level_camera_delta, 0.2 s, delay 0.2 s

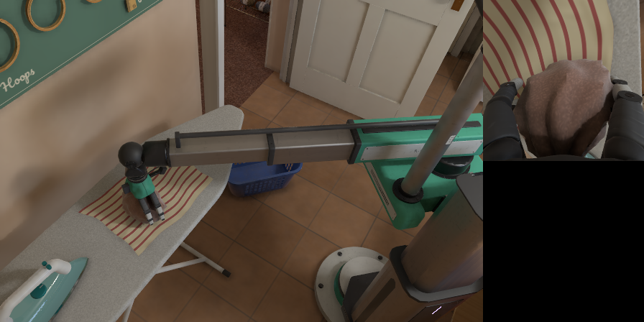R -273 1128 698, 0 100 0, 59 0 -81, 126, tips 18 -71 146, 18 75 146, -18 70 146, -18 -80 143. Camera 2054, 3 79 61, 100 -3 0

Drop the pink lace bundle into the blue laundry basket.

R500500500500500500497t500504501i500496502m500497502r500504502
